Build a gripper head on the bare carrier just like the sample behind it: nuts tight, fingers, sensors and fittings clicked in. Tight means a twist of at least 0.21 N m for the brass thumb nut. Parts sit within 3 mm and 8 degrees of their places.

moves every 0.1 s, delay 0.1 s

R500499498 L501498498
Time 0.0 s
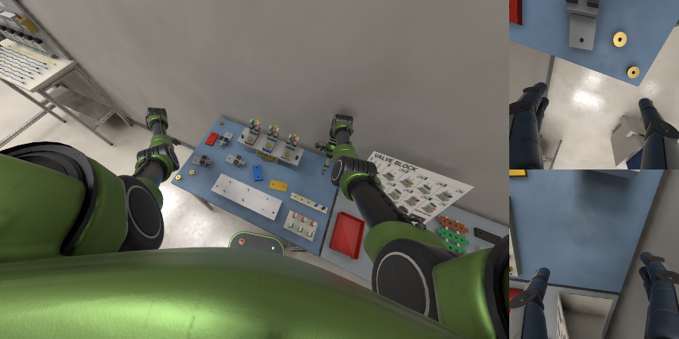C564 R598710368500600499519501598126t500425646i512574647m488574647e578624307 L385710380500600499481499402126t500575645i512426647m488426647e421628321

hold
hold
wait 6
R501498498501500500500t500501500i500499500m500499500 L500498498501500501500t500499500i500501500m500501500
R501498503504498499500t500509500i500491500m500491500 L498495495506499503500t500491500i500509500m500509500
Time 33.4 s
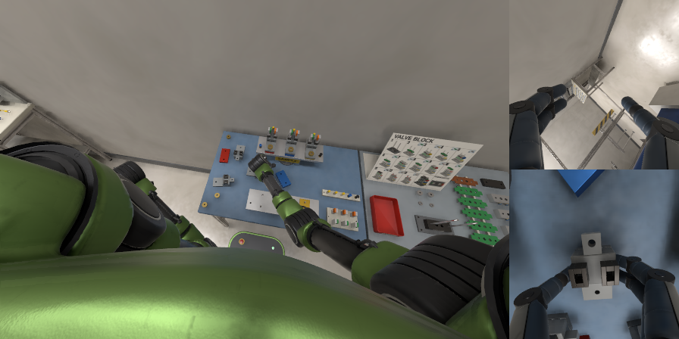C564 R509733362500600501481501402050t500467645i512534646m488534646e542650271 L372659316434558548499563422079t500549646i512453647m488453647e462656247

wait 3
R500498499
hold
hold
R504480496500510500500
R508464493500522500500
R513460490500533500500
R517466486500540500500
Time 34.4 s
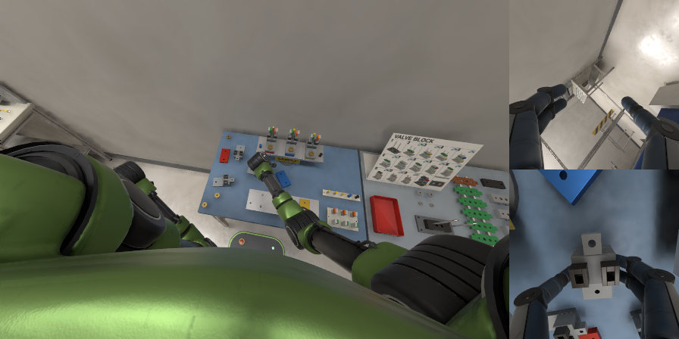C564 R510726361500600501467501406050t500467645i512534646m488534646e543651270 L372659316434558548499563422079t500549646i512453647m488453647e462656247

R518472485500544500500
R518476484500545500500
R518479483500545500500
R518480483499545500500
R518480483499546500500
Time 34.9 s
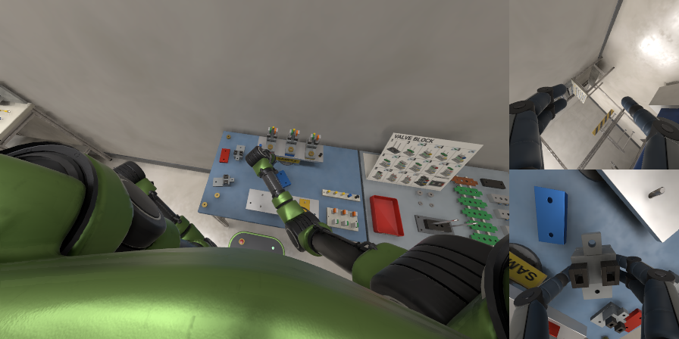C564 R518716355500600501417501445050t500467645i512534646m488534646e543652268 L372659316434558548499563422079t500549646i512453647m488453647e462656247

R518480483500546500500
R518480483502544502500
R518481484505542505500
R517483485511538511500
R515486485516536515500
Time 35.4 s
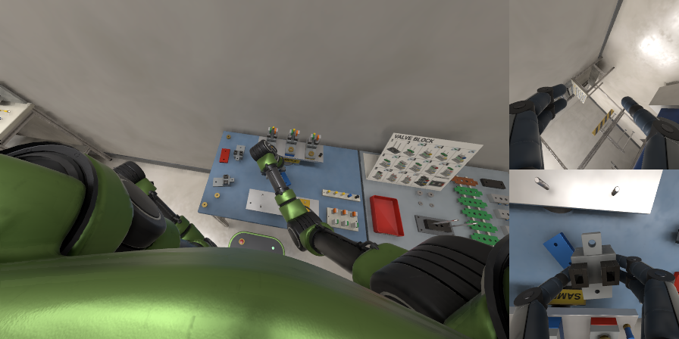C564 R525708349497600506400497507050t500467645i512534646m488534646e545652268 L372659316434558548499563422079t500549646i512453647m488453647e462656247

R514486485519535518500
R514485485519536519500
R515484485517537519500
R516483484514538518500
R521482480512539518500
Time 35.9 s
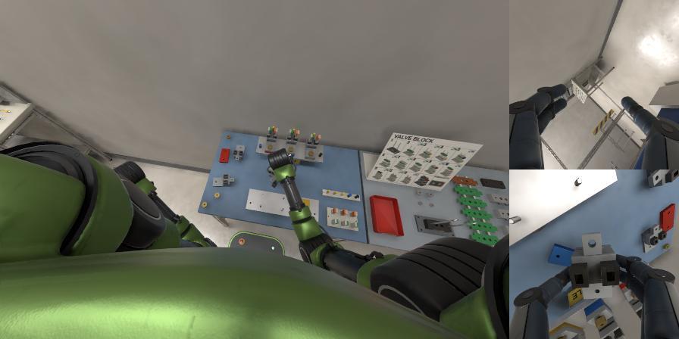C564 R530702344483591538423464552050t500467645i512534646m488534646e553657252 L372659316434558548499563422079t500549646i512453647m488453647e462656247

R527481476510539517500
R533485471507540516500
R536491468504541516500
R533498471500542515500
R527503476498542515500
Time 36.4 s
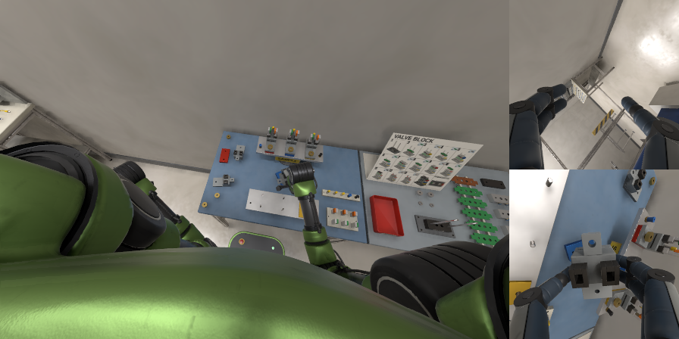C564 R543696333491582557476443579050t500467645i512534646m488534646e559657233 L372659316434558548499563422079t500549646i512453647m488453647e462656247

R521505482496542515500
R518505485494542515500
R516504486492542515500
R515504486491541514500
R514504486490541514500
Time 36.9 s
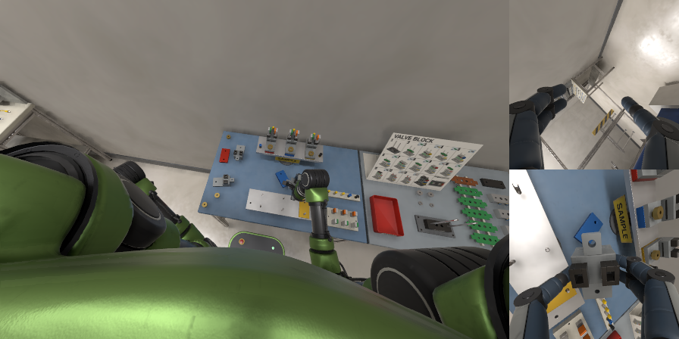C564 R553698326507586550540451577050t500467645i512534646m488534646e559657226 L372659316434558548499563422079t500549646i512453647m488453647e462656247

R514503486489540514500
R513502487488540514500
R513501488486540515500
R515503487485539515500
R518504485484539514500
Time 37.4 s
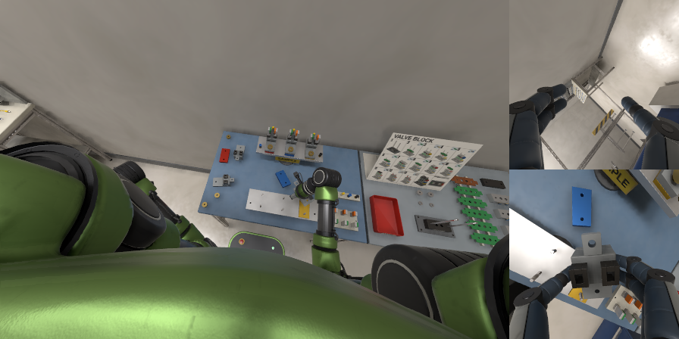C564 R559700321511596527587477544050t500467645i512534646m488534646e557657228 L372659316434558548499563422079t500549646i512453647m488453647e462656248

R520507484483538514500
R521508484483537514500
R518512485488533510500
R514514487494527505500
R508515491498517501500
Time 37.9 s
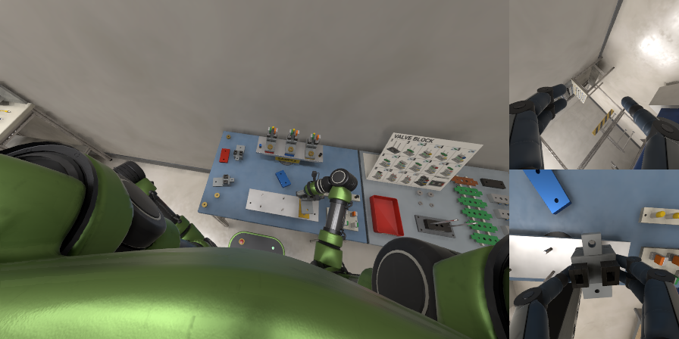C564 R567705314499600501600501493050t500467645i512534646m488534646e555657231 L372659316434558548499563422079t500549646i512453647m488453647e461656247

R504513495
R501510498
R500506499
R500503499
hold
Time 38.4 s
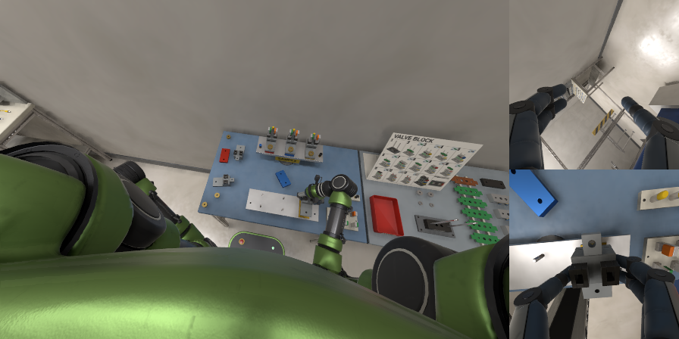C564 R568710312499600500598501483050t500467645i512534646m488534646e554657229 L372659316434558548499563422079t500549646i512453647m488453647e462656248

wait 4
R499499499
Rt500524493m500478495
R499499499
hold
hold
R500499500499500500500
R500499501497500499500
